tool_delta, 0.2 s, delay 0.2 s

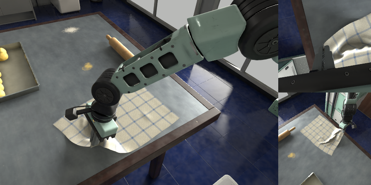R -114 546 341, -26 96 -9, -56 -8 83, 3. Camera 665, 3 69 72, 100 -5 0

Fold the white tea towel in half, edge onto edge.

R443509422503508500501
